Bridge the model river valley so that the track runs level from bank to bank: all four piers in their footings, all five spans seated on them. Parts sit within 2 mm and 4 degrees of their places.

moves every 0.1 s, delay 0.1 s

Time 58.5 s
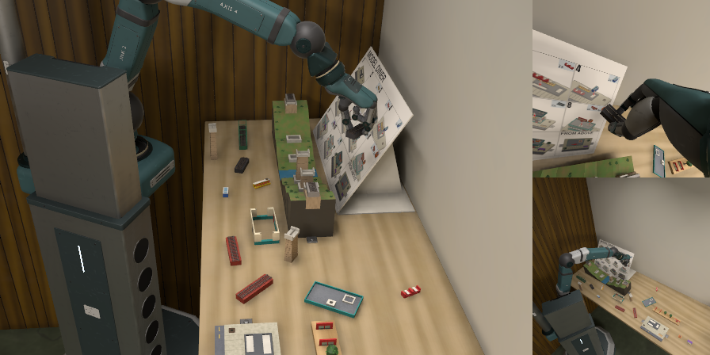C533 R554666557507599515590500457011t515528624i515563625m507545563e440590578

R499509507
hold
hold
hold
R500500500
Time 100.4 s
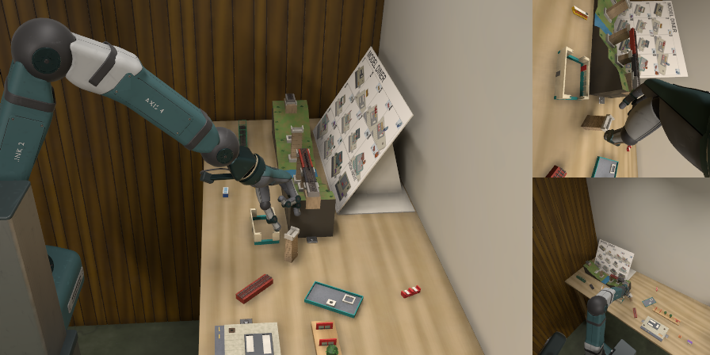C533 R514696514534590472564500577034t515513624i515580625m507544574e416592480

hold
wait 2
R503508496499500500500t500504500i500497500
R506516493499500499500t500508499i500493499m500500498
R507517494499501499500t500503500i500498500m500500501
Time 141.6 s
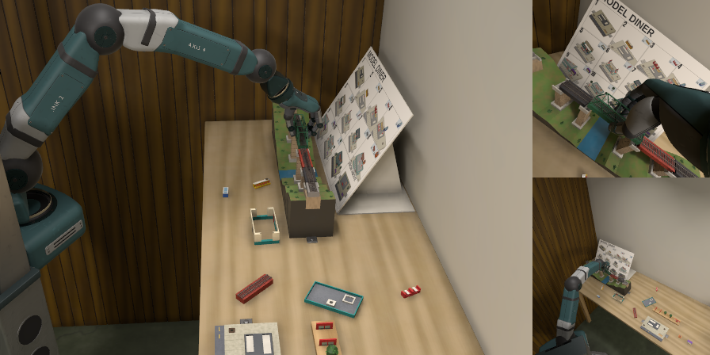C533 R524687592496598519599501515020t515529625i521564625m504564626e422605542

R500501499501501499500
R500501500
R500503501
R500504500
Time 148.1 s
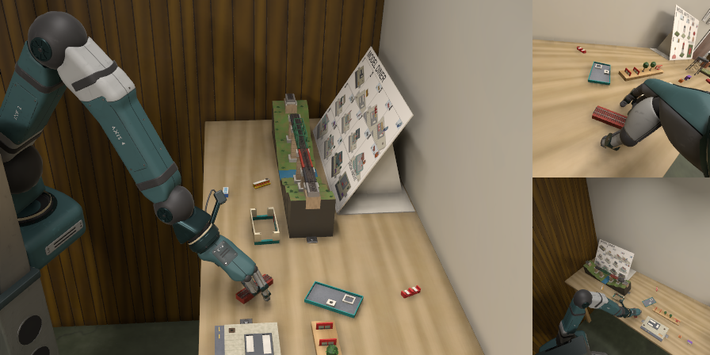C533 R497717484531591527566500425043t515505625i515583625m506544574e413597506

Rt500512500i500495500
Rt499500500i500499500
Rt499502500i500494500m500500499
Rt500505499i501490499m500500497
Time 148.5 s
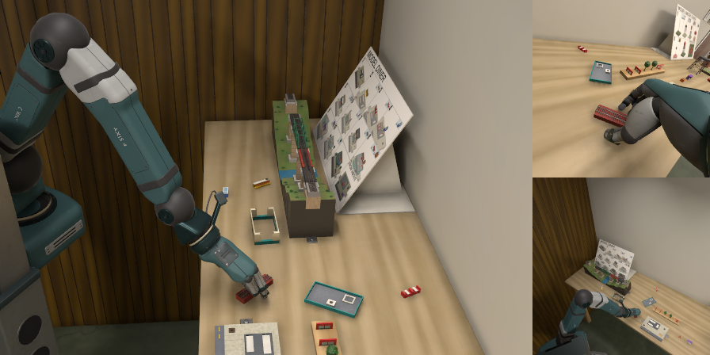C533 R497718484531591527566500425031t516514625i515576625m506544574e414598506

Rt500507499
Rt500508499m500500497
Rt499501501i499506501m500500502
R500500500t499503501i499498501m500500503
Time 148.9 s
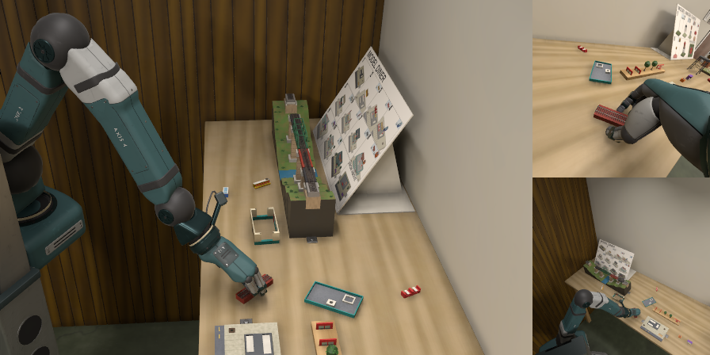C533 R497718484531591527566500425020t516521624i516567625m506543571e414598506

Rt499503501
Rt500505500
Rt499506500i500494500
Rt499507500i500494500
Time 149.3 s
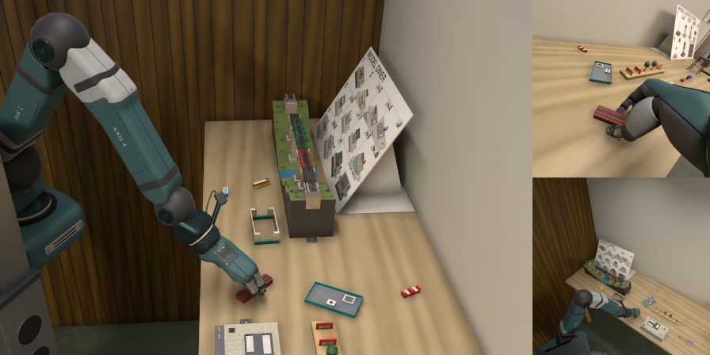C533 R497718484531591527566500425016t516523625i515566626m506543574e413598506

R500499500t499506500i500494500
R501493500t499502499i500497499
R501481500t500505498i501494498m500500499
R499467501t501507498i501492498m500500497
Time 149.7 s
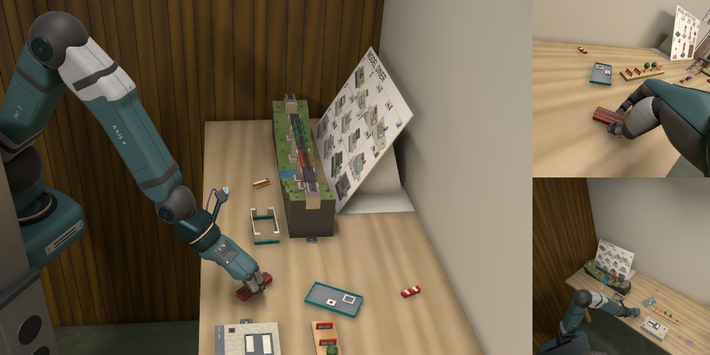C533 R497716484531591527566500425012t515526625i515562626m506543574e413597506

R499455501t501507499i501495499
R499448502m500500497
R499445504500499500500m500500497
R498447510500498500500i501494498m500500497
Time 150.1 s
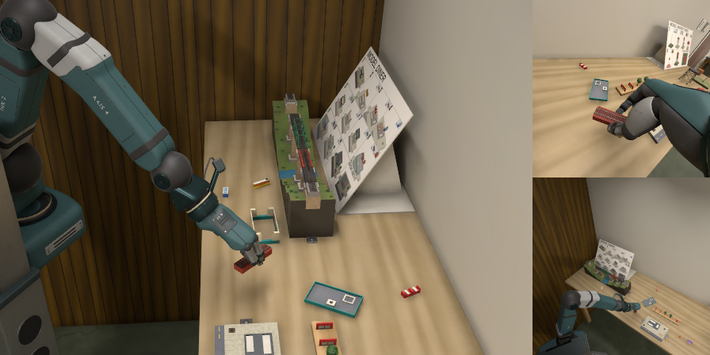C533 R497696485531591527566500425011t515527625i516562626m506544571e400591511

R497450519500496500500m500500497
R497457530500494500500m500500497
R498467541501492500500t501508498i501493498
R500478549501491500500t501509498i501492498m500501498
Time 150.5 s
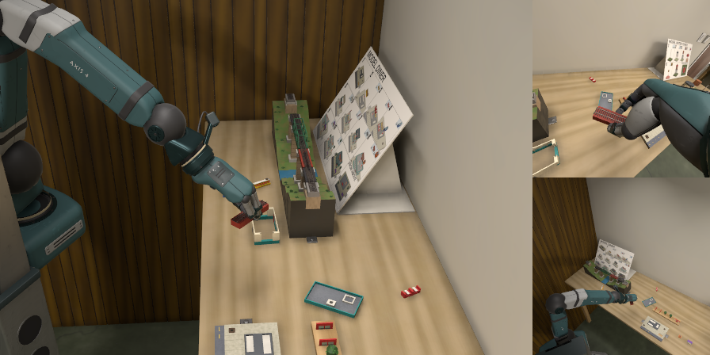C533 R495675494530591529571499430011t516527625i516561626m506544567e384587517

R503487554501489499500t501510497i501491497m500501498
R506494557501488499500t501510497i501490497m500500497
R510499557502488500500t501511497i501489496m500500497
R513501557502489500500
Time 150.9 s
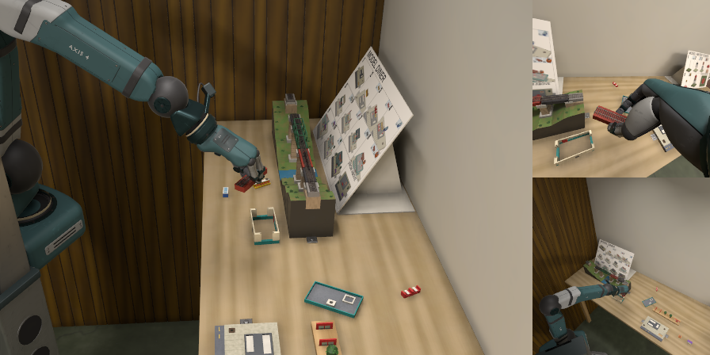C533 R496670516525590535581499442011t516527624i515561626m507545564e378586520

R515502557502489500500
R515502556501489499500
R515501555501489499500
R515500555501489499500
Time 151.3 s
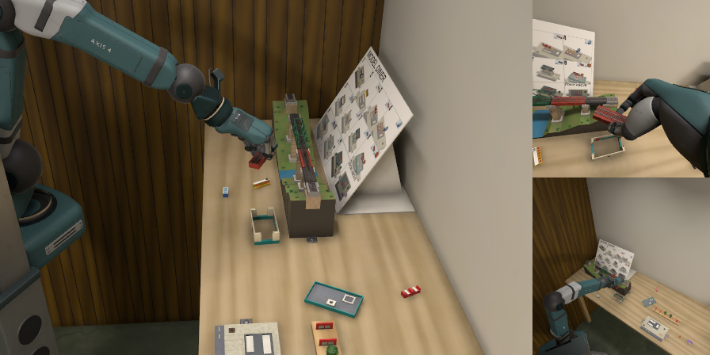C533 R501671539519590539590500456011t516527624i515561625m507545563e384586522

R515500557502490500500
R514500558502490500500
R513501558501490499500
R512502557501491499500
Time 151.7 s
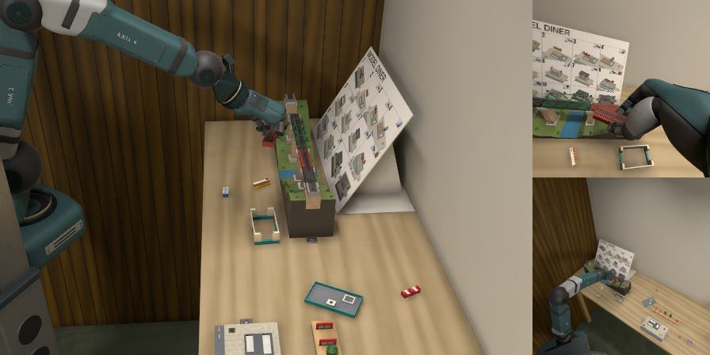C533 R507670562513589543595500470011t516527624i515561625m507545563e392588526

R512501556502491500500
R512501556501492500500
R512501556501492499500
R512501557502492499500
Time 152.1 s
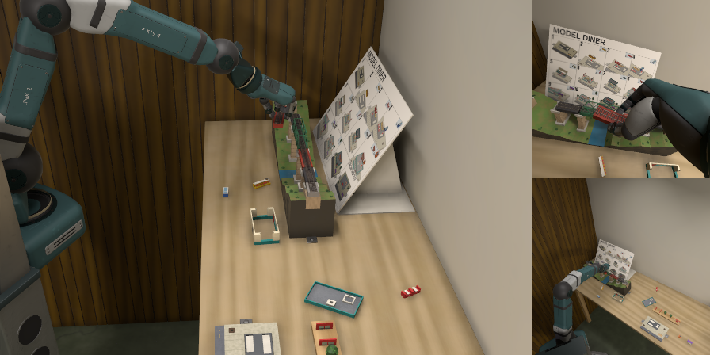C533 R512670585507589545598501482011t516527624i515561625m507545563e401591532

R511502557501493499500
R511503556501493500500
R510503556501493500500
R509505555501493499500
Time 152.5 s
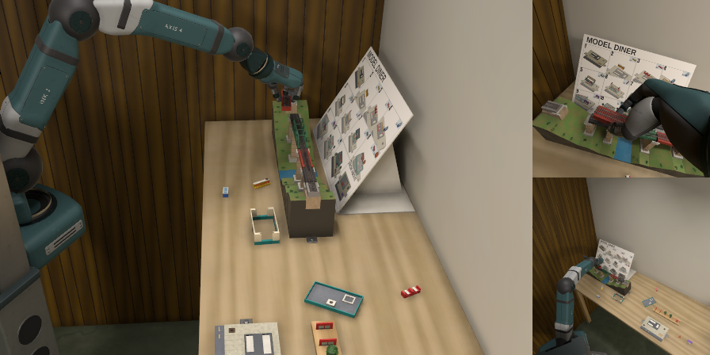C533 R516670608502588547600501493011t516527624i515561625m507545563e410597541

R508510554502494499500
R507517548502495500500
R506526537501496500500
R504529523
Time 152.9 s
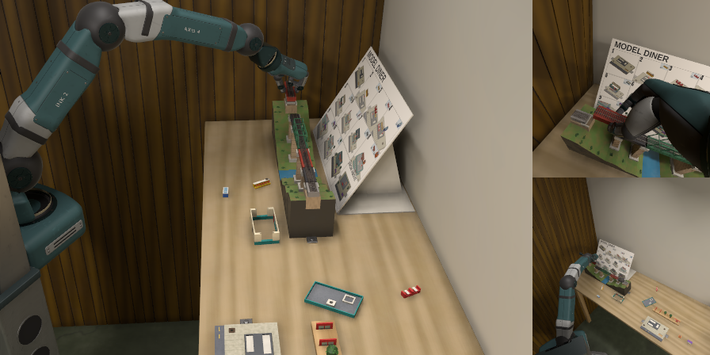C533 R519675629498588548600501502011t516527624i515561625m507545563e419607552

R502526511501499499500
R501518504t501510498i501491498
R500510501t501506499i501494499
R500505500t501505499i501495499m500500502
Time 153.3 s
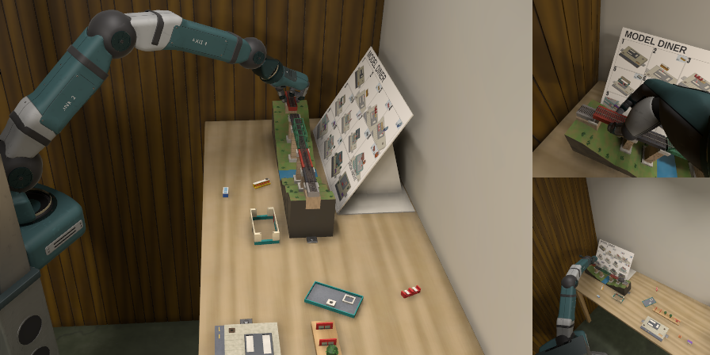C533 R520684634498588548600500504011t516527624i515562626m507545563e423612556

R500502500m500500503
Rt500505499
Rm500500502
hold
hold
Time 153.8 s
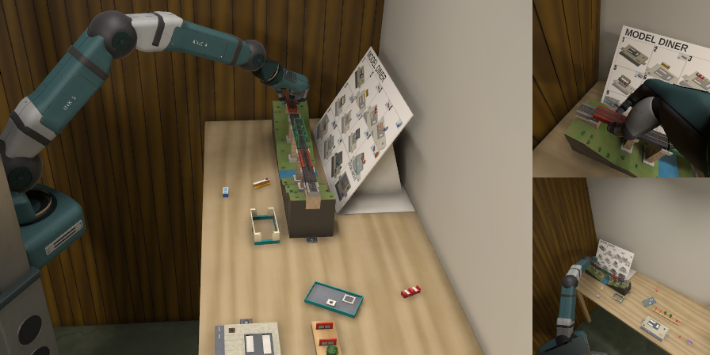C533 R520685634498588548600500504011t516527624i516562626m507544566e423613557

R501501500501501499500
R503501500502501498500
R503501500502501498500
R502501499
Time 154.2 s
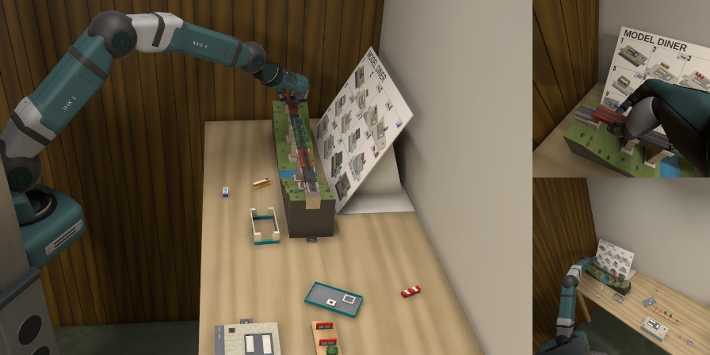C533 R521686634500587550600499503011t516527624i516562626m507544566e423613557

R501500499501501500500
hold
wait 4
R500501500
R500502500
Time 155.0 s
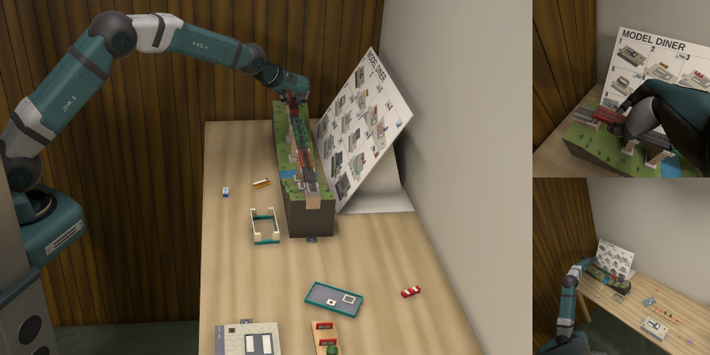C533 R521686634501586551600498502011t516527624i516562626m507544566e423613556

R500503500
R500504500
R500505500
R500505500501500499500
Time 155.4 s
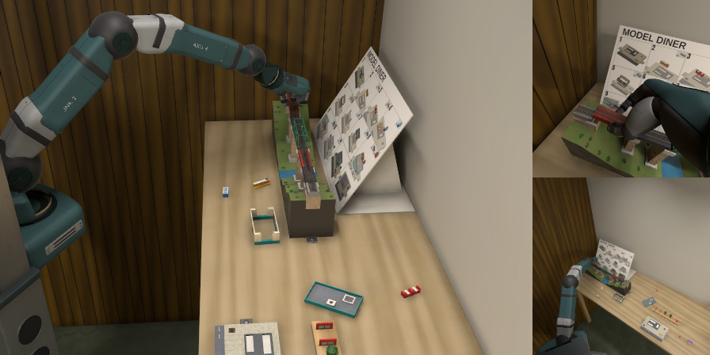C533 R521687634501586551600498502011t516527624i516562626m507544566e424613557

R500505500
R500505500500500500500
R500504500
R500502500
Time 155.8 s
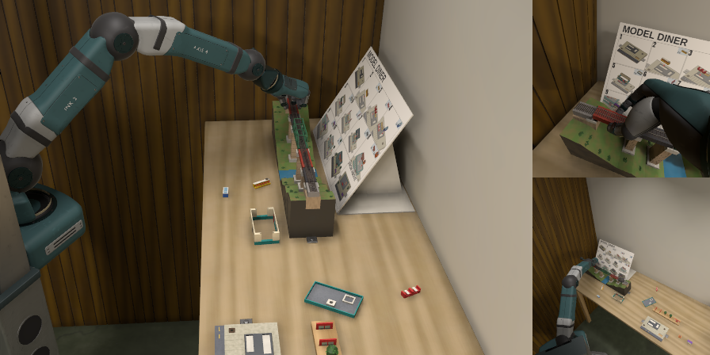C533 R521689634501586551600498502011t516527625i516562626m507544566e424614557

hold
hold
hold
hold
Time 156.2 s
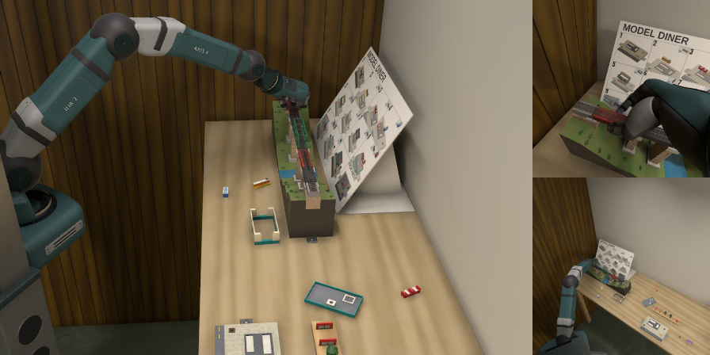C533 R521690634501586551600498502011t516527625i516562626m507544566e424614557

R500499499t500503499i500497499
Rt501500500i500499500
R500498500t500498500i500502500
R500496500t500496500i500504500
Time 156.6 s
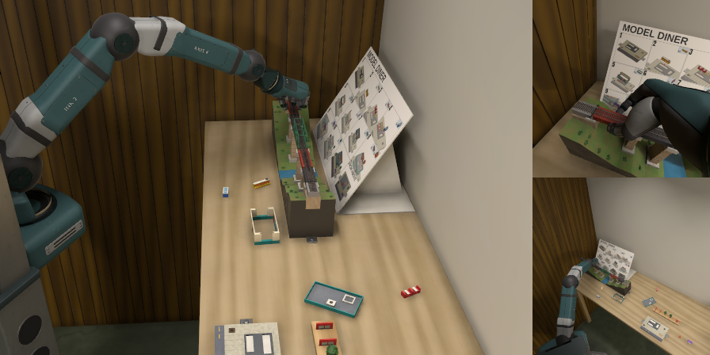C533 R521690634501586551600498501013t517526625i515563626m507544566e424614557

R500486500t499490500i500513500m500500502
R498474499t499486500i500518500m500498504
R490464494t499491500i500514500m500499504
R480461488m500500505
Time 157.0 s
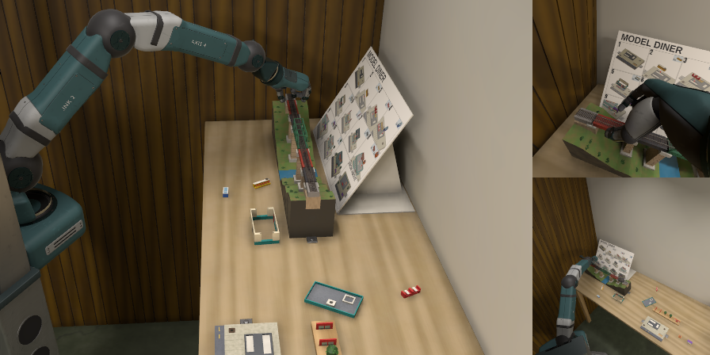C533 R520682633501586551600498501030t516515625i515577626m507543569e423612556

R470462481i500501500m500500504
R465467476
R464471475
R466474476m500500501
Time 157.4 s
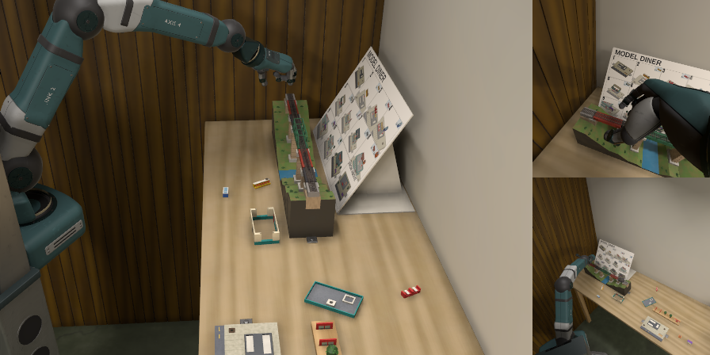C533 R506665623502586552600497501034t515513625i516580626m507543573e406596545

R473478480500501501500
R480484485
R489492492
R496497498
